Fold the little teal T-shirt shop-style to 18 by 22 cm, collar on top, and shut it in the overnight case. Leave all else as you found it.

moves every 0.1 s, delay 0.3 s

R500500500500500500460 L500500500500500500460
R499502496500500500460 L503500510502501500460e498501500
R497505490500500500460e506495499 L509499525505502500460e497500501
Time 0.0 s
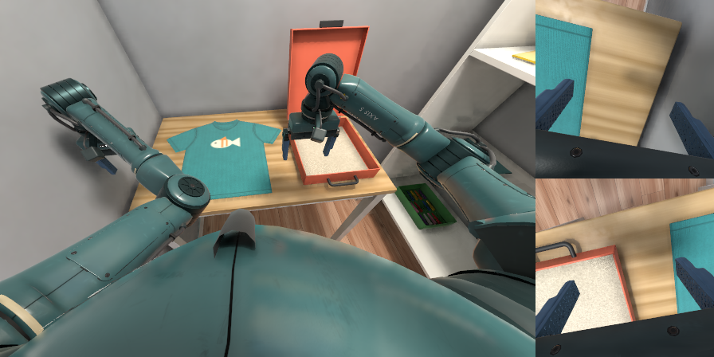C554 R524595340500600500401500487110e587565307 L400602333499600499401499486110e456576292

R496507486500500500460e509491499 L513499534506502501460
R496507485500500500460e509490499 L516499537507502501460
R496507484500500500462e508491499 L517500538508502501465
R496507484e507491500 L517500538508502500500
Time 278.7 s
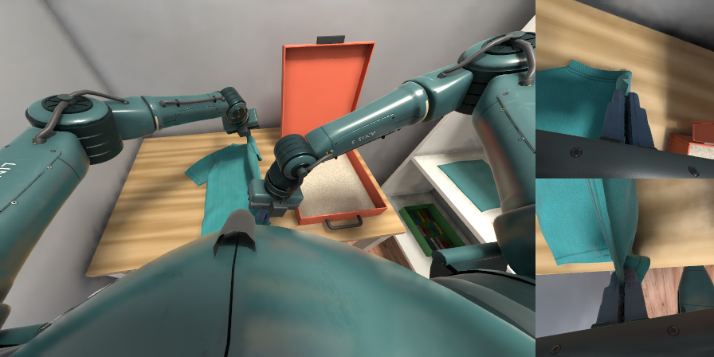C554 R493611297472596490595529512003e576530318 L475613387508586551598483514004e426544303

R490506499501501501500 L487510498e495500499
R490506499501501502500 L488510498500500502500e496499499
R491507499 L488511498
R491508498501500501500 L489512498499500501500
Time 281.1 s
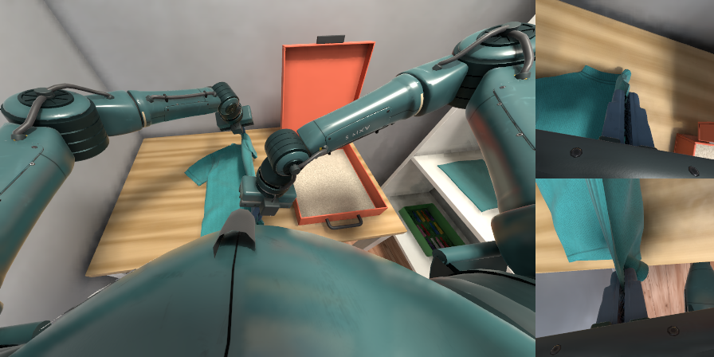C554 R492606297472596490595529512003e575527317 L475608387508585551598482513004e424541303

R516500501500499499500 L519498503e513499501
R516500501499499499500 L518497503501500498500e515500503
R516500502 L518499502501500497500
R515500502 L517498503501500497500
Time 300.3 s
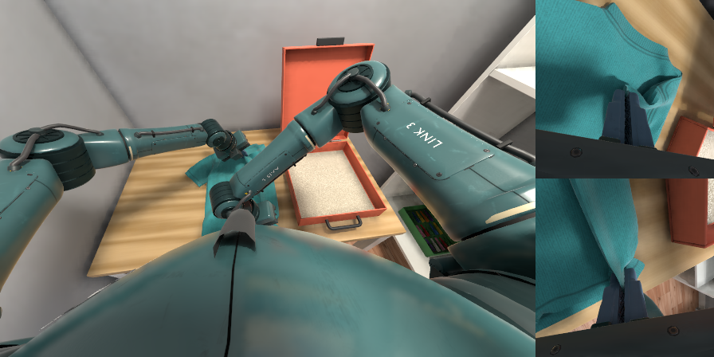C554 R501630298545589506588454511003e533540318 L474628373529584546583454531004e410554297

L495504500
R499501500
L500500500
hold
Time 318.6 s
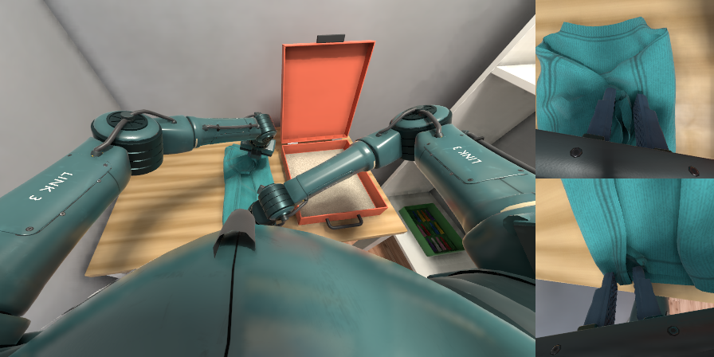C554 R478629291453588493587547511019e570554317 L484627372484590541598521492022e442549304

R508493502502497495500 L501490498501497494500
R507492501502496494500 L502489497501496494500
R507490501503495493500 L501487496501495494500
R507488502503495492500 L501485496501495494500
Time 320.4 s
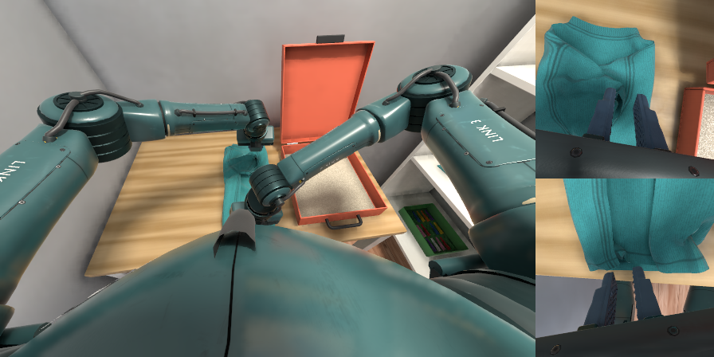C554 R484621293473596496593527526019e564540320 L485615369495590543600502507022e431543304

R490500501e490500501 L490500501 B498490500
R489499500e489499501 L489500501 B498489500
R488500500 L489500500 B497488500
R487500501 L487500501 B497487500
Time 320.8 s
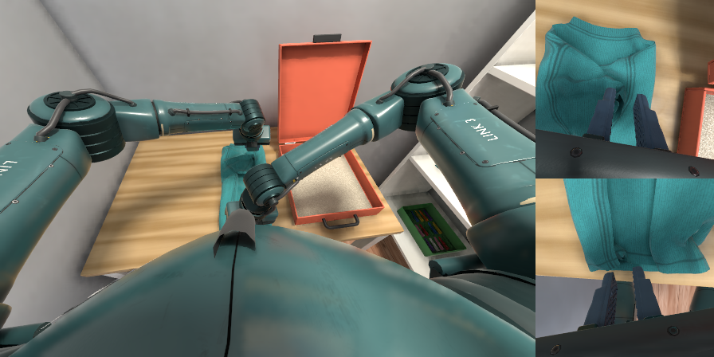C554 R481620294473596496593527526019e561540320 L482615370495590544600502507022e428542304

R485500501 L485500501 B497486500
R485500501 L485500501 B498485500
R484500501 L484500501e489495498 B497484500
R483500501 L483500501 B497483500
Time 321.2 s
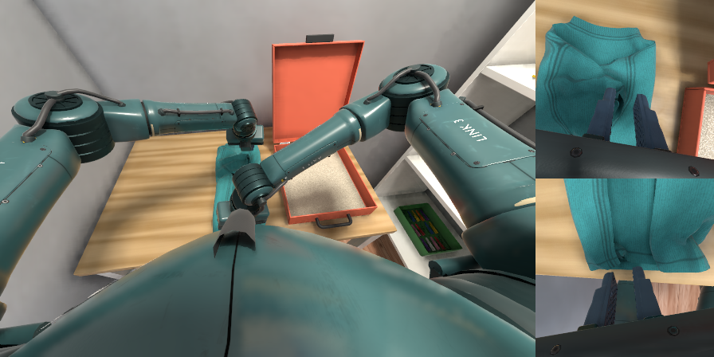C554 R475620294473596496593527526019e555540321 L477615370495590544600502507022e423542303

R483500501 L483500500 B497483500
R483500500 L483500501 B497483500
R483500501 L482500501 B497483500
R483500501 L482500500 B497483500
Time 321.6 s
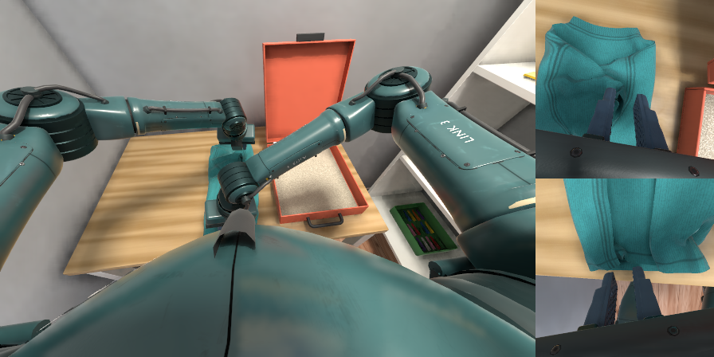C554 R467620294473596496593527526019e548541321 L469614370495590544600502507022e417540302

R483500501 L483500501 B497484500
R483500501e486499498 L483500501 B497484500
R484500501 L485500501 B497485500
R485500501 L485500501 B497485500
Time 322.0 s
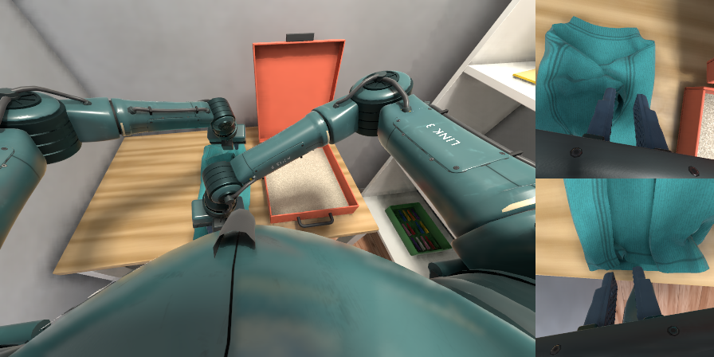C554 R460620294473596496593527526019e542542320 L462614371495590544600502507022e412540300

R486500500 L486501500 B497486500
R487499500 L487500500 B497487500
R489500501 L489500501 B498489500
R490500501 L490500501 B498490500
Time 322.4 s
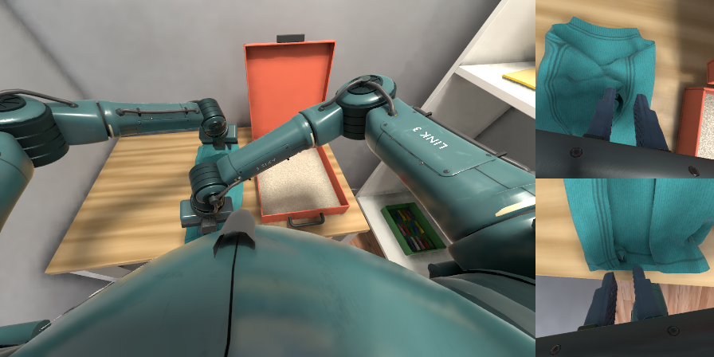C554 R455621295473596496593527526019e537543319 L456615371495590543600502507022e409540298

R491500501 L490500501 B499491500
R493500500 L493500500 B499493500
R494500500 L495500500 B499494500
L496500500 B499496500
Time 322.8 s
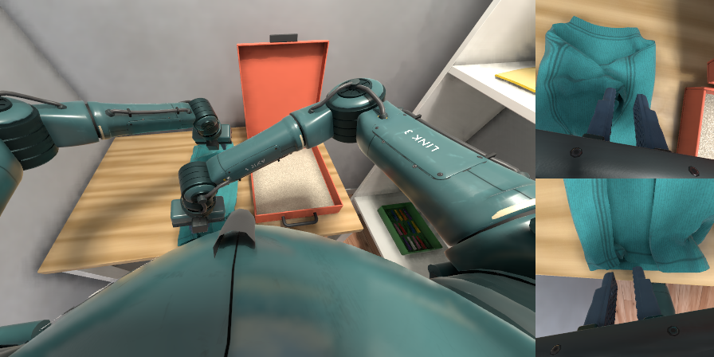C554 R450620295473596496593527526019e533544318 L452615371495590543600502507022e406540297

R498500500 L497500500
hold
hold
hold
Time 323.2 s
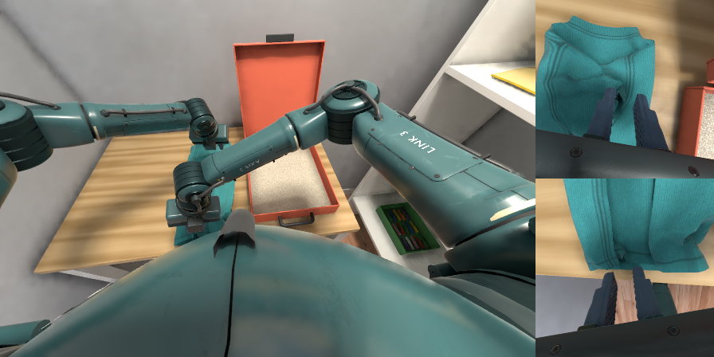C554 R449620295473596496593527526019e532544317 L450615371495590544600502507022e405540296

hold
R505500500502493500524 L491500490499493496522
R509501501504487501500 L481501480497486492500
R511501502506484501500 L477501475496483491500
R511501502506484501500 L479501476496483491500
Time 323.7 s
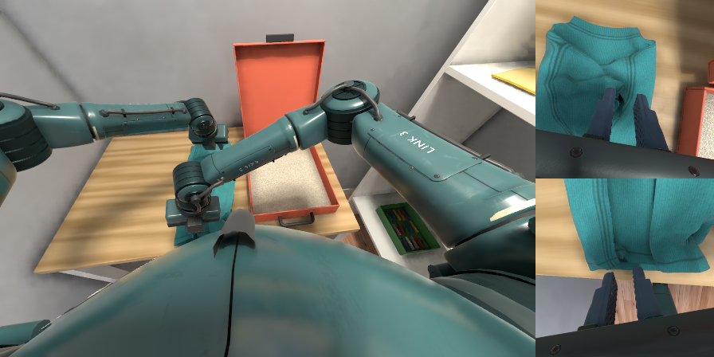C554 R449620295473596496592527527019e532544317 L450615371495590543600502508024e403540295

R510500501505484501500 L480501476496483490500
R510500501505484500500 L481500475496482490500
R510501501506483500500 L482500475496482491500
R509501501506483501500 L484500476496483491500
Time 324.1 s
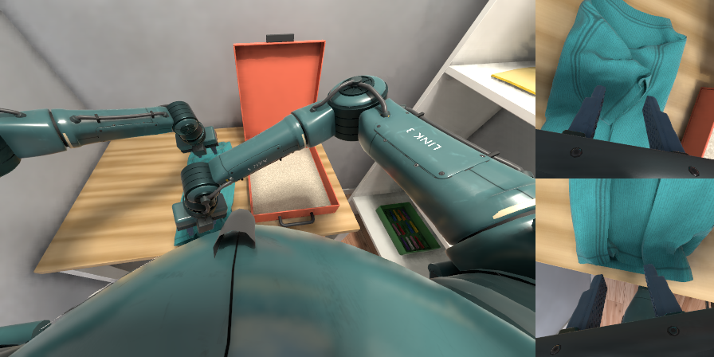C554 R454621296472596497582525552043e536542318 L440615359498593537593488535044e392540288

R508501501505484501500 L486500476496483490500
R507500502505484501500 L487501475496483490500
R507501501505484501500 L489501474496483491500e483498480
R506501500505484501500 L492500475496483491500
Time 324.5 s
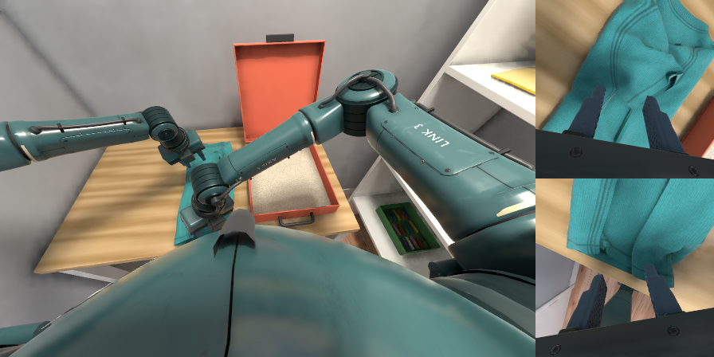C554 R457621296472596498569521569043e539541319 L434615350502594533581479555044e383541279

R506501500506484500500 L496500475496482490500
R505501501506484500500e502492501 L499501473495483491500
R504502501506484500500e500492500 L501502472495485492500
R504502500505485500500 L502502472495486494500
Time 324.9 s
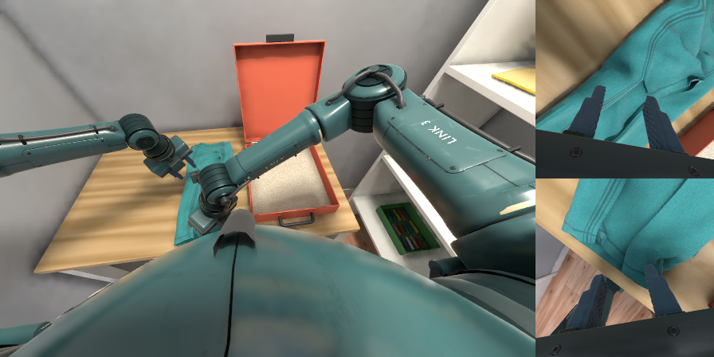C554 R460621297471596499548515587043e541539320 L430615338508595529558472576044e376541271

R504502500505486500500 L503502470494486495500
R504504500505486500500 L504504467494487495500
R503504500505486500500 L504505466494487495500
R503504500505486500500 L503507465495487495500
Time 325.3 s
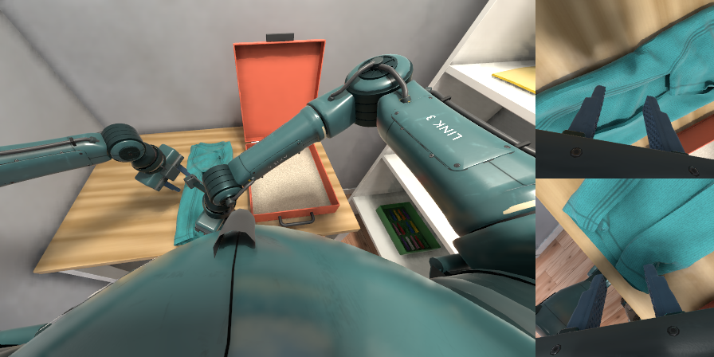C554 R461622297471596500530509595043e541536320 L431616328511596525540473588044e372542264

R503505500506486500500 L502507465494487495500
R502505500506486500500 L502508467494487495500
R501504500505485500500 L503508469494487495500e494500484
R501503500505486500500 L503508472495487495500
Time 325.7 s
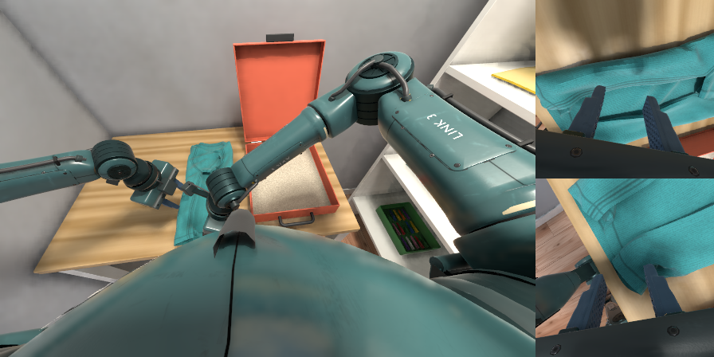C554 R462623297471596501510502600043e541536320 L432618314514597520521478595044e369543256

R501503500503492500500 L503508475495487495500
R500503500 L503508478494487495500
R500503500 L503508482495490496500
R500503500500500500500 L503509485497494498500
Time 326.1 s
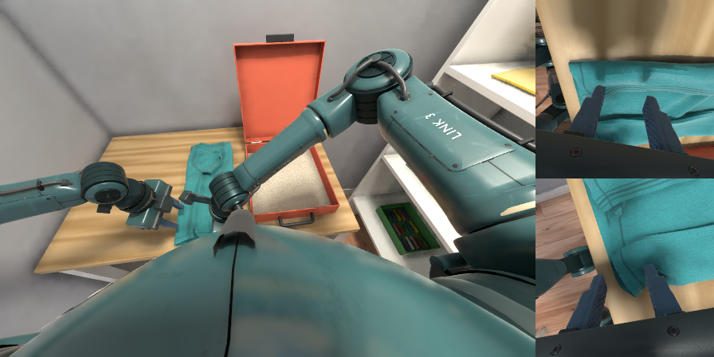C554 R463625297470595503490494599043e540535320 L433621301518597515500484599044e367544249

R500503500 L503510488498496499500
L503510491498496500500
R500501500 L502507495
L501503498499499500500
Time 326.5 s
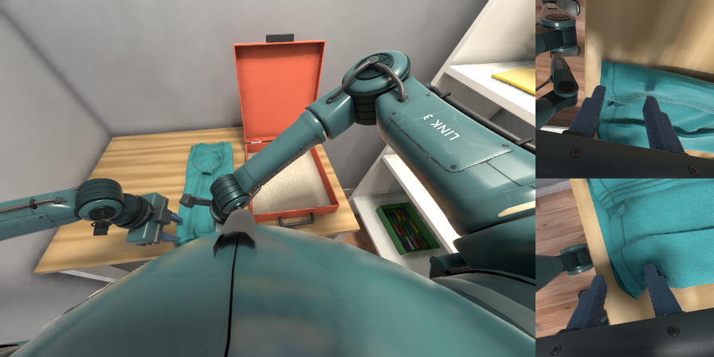C554 R463626297470595503489494599043e540536320 L435625294521597512487490599044e366545246

hold
hold
hold
hold
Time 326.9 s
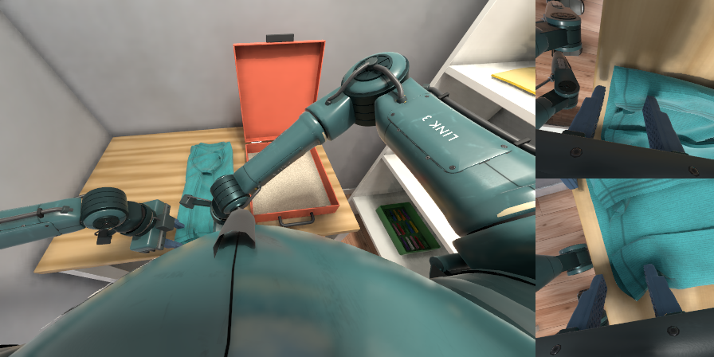C554 R463627297470595503489494599043e540536320 L436627292520597511484492598044e366546247

hold
L499500501
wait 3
R499504500 L499504500
R497508500 L499507500
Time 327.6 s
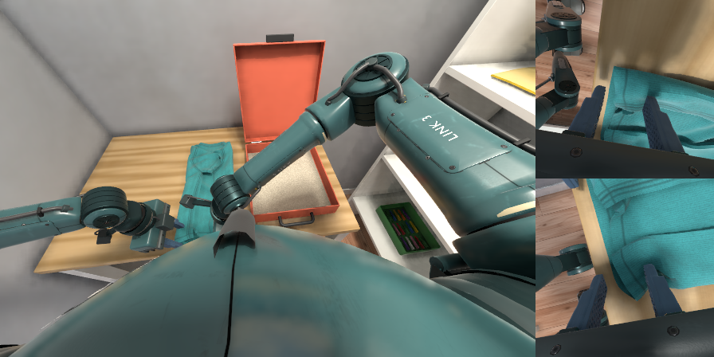C554 R463627297470595503489494599043e540536320 L435627292520597511484492598044e366546247

R497510500e492504498 L499509500
R498510500e495503499 L499509501
R498509501 L499510500
R498509501 L498510500
R499506500
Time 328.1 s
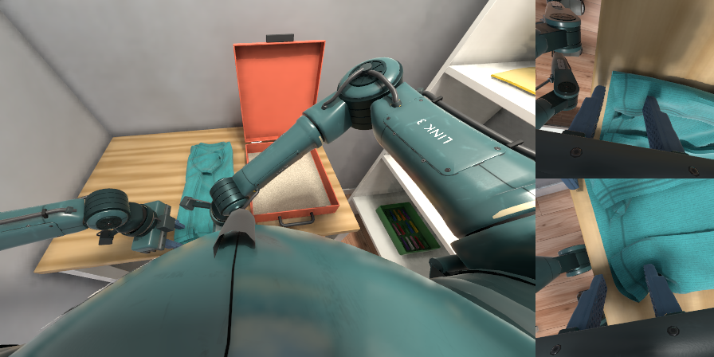C554 R462630297470595503489494599043e538538319 L435630292520597511484492598044e367547248

L500502500
hold
hold
hold
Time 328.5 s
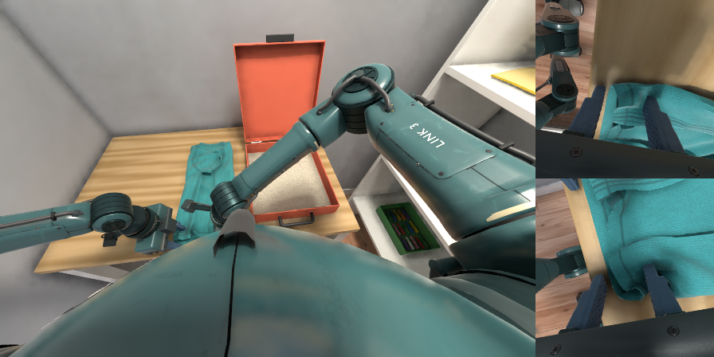C554 R461633297470595503489493599043e537540319 L434633293520597511484492598044e367548248

R500501503500500500487 L500501503500500500487
R500501506 L500501505
R501501506 L500501505
L500501502
hold
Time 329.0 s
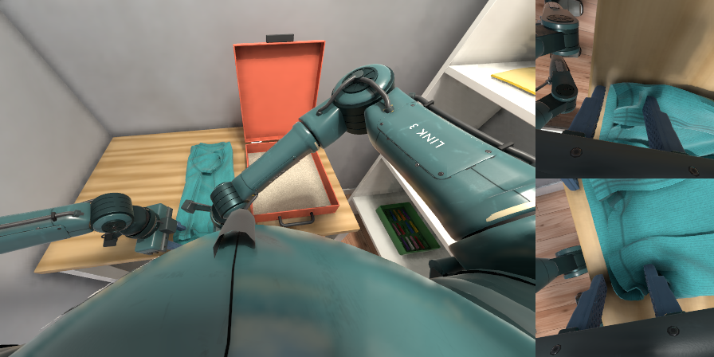C554 R461633299470595504489493599033e537540319 L434633294520597512484492598034e367548248

hold
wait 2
R500501503500500499490 L499501503500500500490
R499501506500500499490 L499501506500500500490
R499501505499500500490 L500502505499500500490
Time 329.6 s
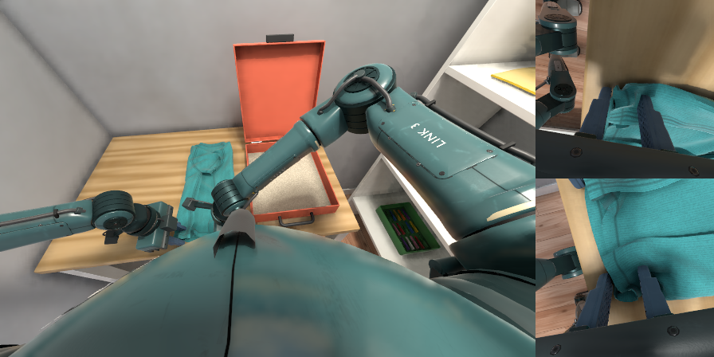C554 R461633299470595503489493599030e537540319 L434633294520597511484492598031e367548249

hold
hold
hold
hold
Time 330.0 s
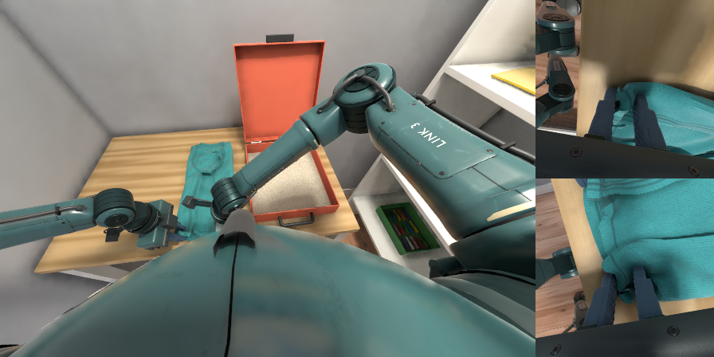C554 R461633301470595503489493599017e538540319 L434633296520597511484492598017e367548250

hold
R501501502500500499492 L500501502500500499491
R500500504500500499492 L500501503500500499491
R500500504500500500492 L500502502500500500493
R500501502500501500495 L500502501
hold
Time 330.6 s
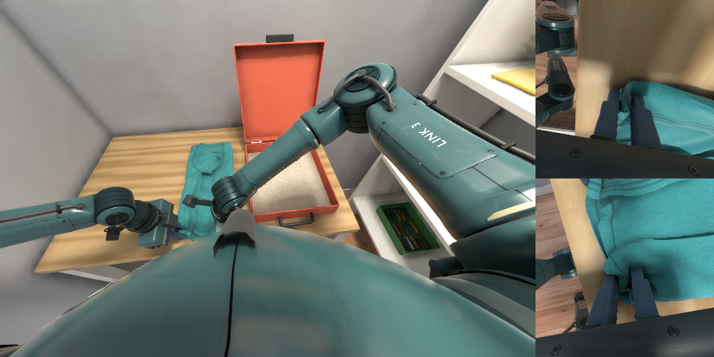C554 R461632301470595503489493599009e538539319 L434633296521597512484492598008e367548250

hold
hold
hold
R501497498499499500500 L499497499499500500500
R501493495 L500492497499500501500
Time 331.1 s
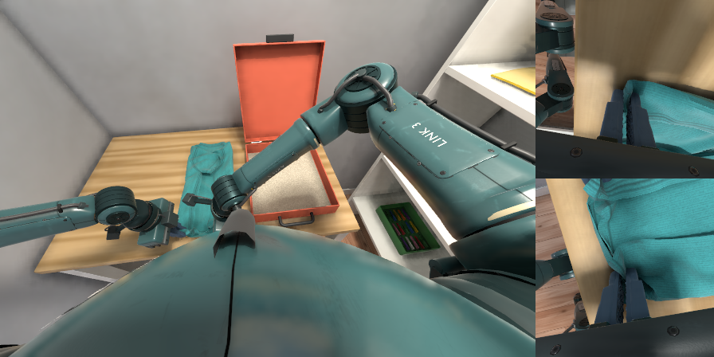C554 R461632302470595503489493599005e538539319 L434633297520597512484492598006e367548250

R501489494499500501500 L500489496499500501500
R501487495499500502500 L501488495498500501500
R501486496 L501486495498500501500
R500485496498499501500 L501485496
R500485497 L500486497499501501500
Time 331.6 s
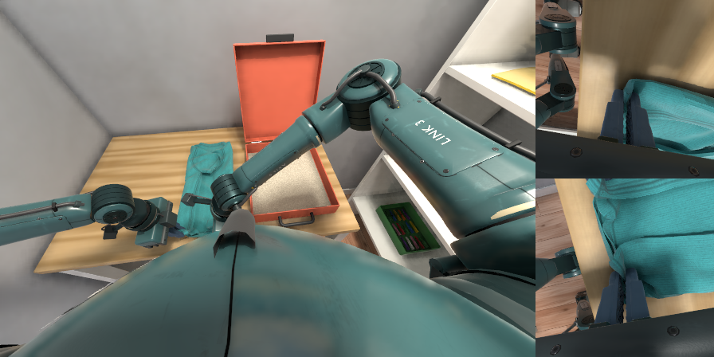C554 R461628300469595502489495599005e540537320 L434629295519598510484493599005e367547249

R500485498498500501500 L500485498498501501500
R500484499 L500483498e500491501
R500482500499500501500e505486500 L501482498498500501500
R500480499498499500500 L501480499
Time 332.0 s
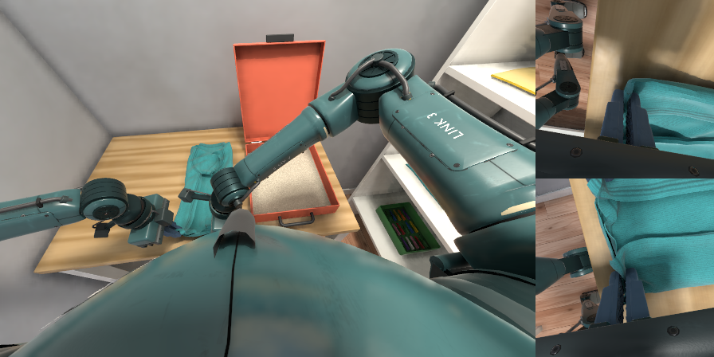C554 R461623298468595500488496599005e542534320 L435623294518598508485495599005e366545248

R500478498498499500500 L500479499498500501500
R500479499 L499479500
R500479500499500501500 L500479499499501500500
R500481500 L500481499499501500500
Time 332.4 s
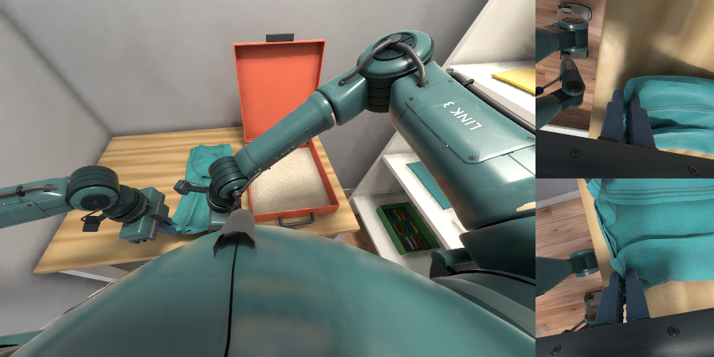C554 R461615298467594497488499599005e544528320 L435615293517598506485497599005e366541248

R501483499499499500500 L500484500
R500486501 L500486503
R499487504 L499487504
R499488508 L499488508
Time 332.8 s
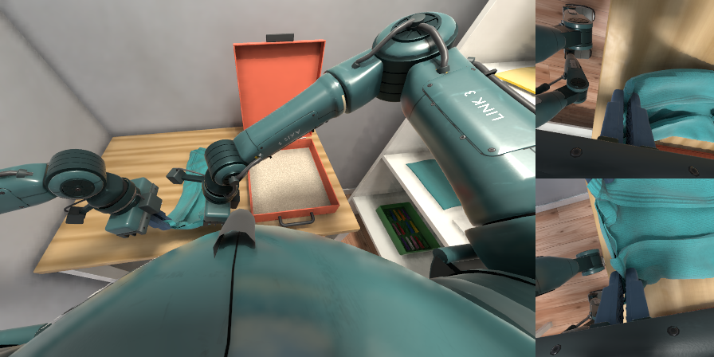C554 R461607298466594496487500599005e546524320 L435607293517599504486498599005e366539247

R499489512 L498489513
R498489517 L497490517500500499500
R497490519500500499500 L497490519
R497491521 L497491521500500499500
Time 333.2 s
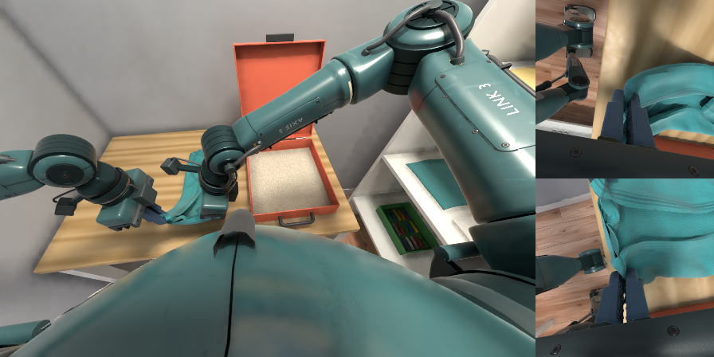C554 R461601300467594495486500599005e548522319 L434601295516599504486498599005e366537248

R497493520 L498493520
R499496513 L499496513
R500498505 L500499505
hold
